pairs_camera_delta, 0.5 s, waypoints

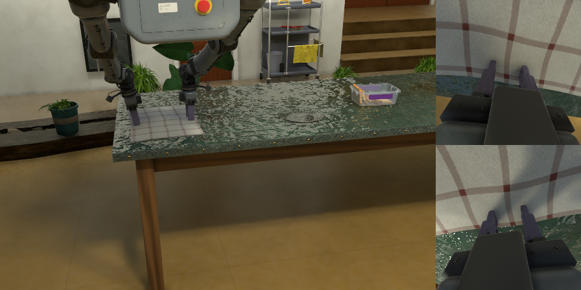R -127 -134 2028, 2 92 39, -22 -38 90, 44. L -365 -108 1980, 17 89 41, 22 37 -90, 43. Base. Camera 679, -3 -92 -39

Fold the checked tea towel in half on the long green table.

R: position x=+1 y=+4 z=+0 rotation rx=+0.1 ry=+0.0 rz=-0.1 grip=-7 | L: position x=+0 y=+4 z=+0 rotation rx=+0.1 ry=-0.1 rz=+0.1 grip=-6 | base forward=+0 left=+0 turn_left=+0.0
